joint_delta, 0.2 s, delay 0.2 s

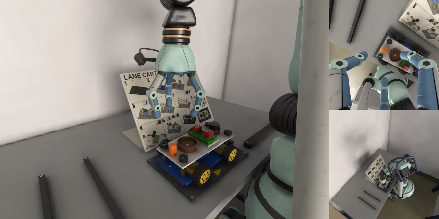R joints -57 -13 120 -10 66 151, 184 249 215, 2 2 -100, -1 -100 -2, 83, tips 0 -50 147, 43 25 147, -43 25 147. Torso joints 165. Base. Camera -90 510 360, 71 -60 -37, -65 -76 0

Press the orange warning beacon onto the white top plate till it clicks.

R499502495500504500501t500500500i500500500m500500500 B500500500
